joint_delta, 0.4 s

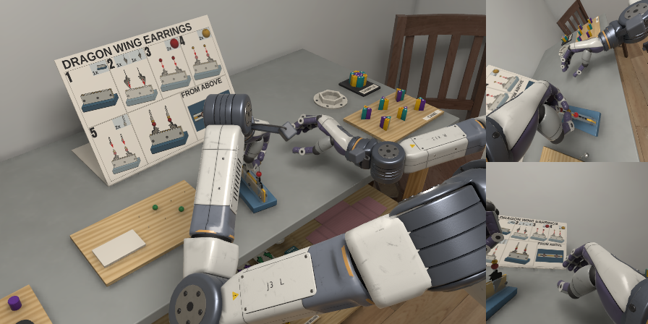R joints 56 29 -91 101 -39 -56 134, 614 34 70, 63 57 -52, 71 -18 68, 30, tips 15 25 124, 21 69 125, 4 69 125, -12 70 122, -27 72 109. L joints 36 39 -23 110 65 -82 -11, 541 181 103, 5 -6 -100, -64 76 -8, 0, tips 17 -35 106, 19 -54 108, 7 -44 68, -10 -41 61, -22 -40 55. Torso joints 682. Base. Camera -148 599 715, 70 -39 -60, -48 -88 0

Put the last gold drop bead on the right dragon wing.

R500500500500500500500501t500499500i500500500r500501500l500500500 L493500499501497506498500t501498499i500502499m500501501r500500500l500500500 B500500500
